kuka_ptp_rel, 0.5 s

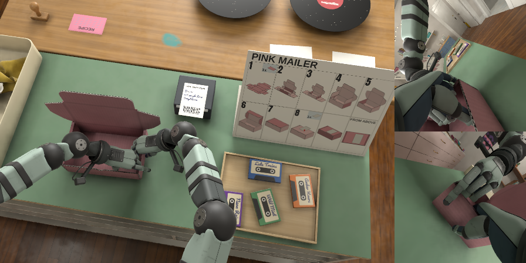R joints 107 21 33 61 -12 -53 -86, 592 -107 18, 1 14 -99, 4 99 14, 8, tips 12 37 104, 18 58 105, 3 58 104, -11 57 102. L joints 111 6 43 72 -4 -39 -81, 537 -73 51, 2 -16 -99, 6 99 -16, 61, tips 13 11 103, 13 -89 104, 5 -37 62, -8 -33 56. Torso joints 617. Base. Camera 224 -263 1100, 38 0 -92, 1 -100 1

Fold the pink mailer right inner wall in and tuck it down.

R: PTP_REL {A1 0.32, A2 -0.07, A3 0.09, A4 -0.08, A5 0.09, A6 -0.25, A7 0.25}
R: GRIP(28.4)
R: SET_thumb({thumb_x 0.6, thumb_y -17.7, thumb_z 0.8})
R: SET_index({index_x 0.0, index_y 6.3, index_z 0.2})
R: SET_middle({middle_x -0.1, middle_y 6.7, middle_z 1.1})
R: SET_ring({ring_x -0.1, ring_y 6.3, ring_z 0.1})
L: PTP_REL {A1 0.03, A2 0.02, A3 0.00, A4 0.07, A5 0.00, A6 0.05, A7 -0.01}
L: GRIP(60.8)
L: SET_middle({middle_x 0.0, middle_y 1.1, middle_z 0.5})
